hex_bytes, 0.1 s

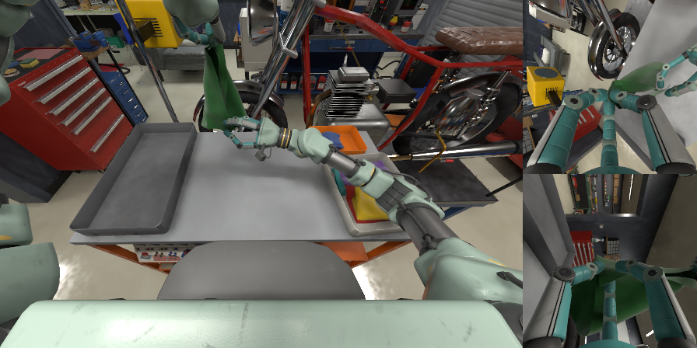R -96 323 429, -97 -11 20, 19 -86 47, 20, tips 0 -18 147, 16 9 147, -16 9 147. L -114 118 474, -1 72 69, 79 43 -43, 4, tips 0 9 147, 9 -6 147, -8 -6 147. Base. Head 0 52. Camera 1489, 0 79 61, 100 0 0

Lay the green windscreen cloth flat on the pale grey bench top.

800800800800800800EC7800800800800800800800800800800800800800800800FFF800800800800800800800800800800800800800800
